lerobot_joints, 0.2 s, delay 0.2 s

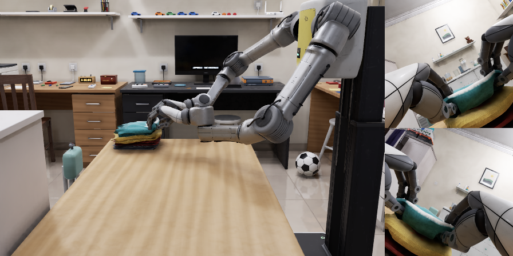R joints 46 46 -86 82 -57 -45 143, 718 -144 857, 66 27 -70, 70 9 71, 4, tips 17 42 133, 24 62 135, 6 62 136, -12 57 132. L joints 30 15 -54 73 -59 -36 105, 719 -32 858, 67 -26 -70, -70 8 -70, 3, tips 17 -43 134, 24 -62 135, 6 -62 136, -11 -57 132. Torso joints 774. Base. Camera 529 1496 1222, 2 -97 -24, -100 -2 0
{"right_j1.pos": 46.1, "right_j2.pos": 46.4, "right_j3.pos": -86.4, "right_j4.pos": 81.9, "right_j5.pos": -57.2, "right_j6.pos": -44.8, "right_j7.pos": 143.5, "right_grip.pos": 3, "right_thumb_x.pos": 17.3, "right_thumb_y.pos": 42.4, "right_thumb_z.pos": 133.1, "right_index_x.pos": 24.2, "right_index_y.pos": 62.4, "right_index_z.pos": 135.3, "right_middle_x.pos": 6.0, "right_middle_y.pos": 61.9, "right_middle_z.pos": 136.1, "right_ring_x.pos": -11.5, "right_ring_y.pos": 56.6, "right_ring_z.pos": 131.8, "left_j1.pos": 29.7, "left_j2.pos": 14.9, "left_j3.pos": -53.9, "left_j4.pos": 73.1, "left_j5.pos": -58.6, "left_j6.pos": -35.8, "left_j7.pos": 104.9, "left_grip.pos": 3, "left_thumb_x.pos": 17.3, "left_thumb_y.pos": -42.6, "left_thumb_z.pos": 133.6, "left_index_x.pos": 24.3, "left_index_y.pos": -62.0, "left_index_z.pos": 135.2, "left_middle_x.pos": 6.0, "left_middle_y.pos": -62.2, "left_middle_z.pos": 136.0, "left_ring_x.pos": -10.9, "left_ring_y.pos": -56.8, "left_ring_z.pos": 132.1, "t1.pos": 773.9, "forward.pos": 0.0, "left.pos": 0.0, "turn_left.pos": 0.0}

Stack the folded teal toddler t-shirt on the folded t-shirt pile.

{"right_j1.pos": 45.8, "right_j2.pos": 46.3, "right_j3.pos": -86.4, "right_j4.pos": 81.8, "right_j5.pos": -57.4, "right_j6.pos": -44.9, "right_j7.pos": 143.6, "right_grip.pos": 0, "right_thumb_x.pos": 17.3, "right_thumb_y.pos": 48.9, "right_thumb_z.pos": 131.1, "right_index_x.pos": 23.7, "right_index_y.pos": 55.9, "right_index_z.pos": 133.8, "right_middle_x.pos": 6.0, "right_middle_y.pos": 58.4, "right_middle_z.pos": 134.1, "right_ring_x.pos": -11.5, "right_ring_y.pos": 57.7, "right_ring_z.pos": 131.6, "left_j1.pos": 29.6, "left_j2.pos": 14.8, "left_j3.pos": -53.9, "left_j4.pos": 73.1, "left_j5.pos": -58.9, "left_j6.pos": -35.8, "left_j7.pos": 105.0, "left_grip.pos": 0, "left_thumb_x.pos": 17.8, "left_thumb_y.pos": -49.6, "left_thumb_z.pos": 131.1, "left_index_x.pos": 23.8, "left_index_y.pos": -56.0, "left_index_z.pos": 133.2, "left_middle_x.pos": 6.0, "left_middle_y.pos": -58.2, "left_middle_z.pos": 134.0, "left_ring_x.pos": -10.9, "left_ring_y.pos": -58.3, "left_ring_z.pos": 131.1, "t1.pos": 773.9, "forward.pos": 0.0, "left.pos": -0.1, "turn_left.pos": 0.0}
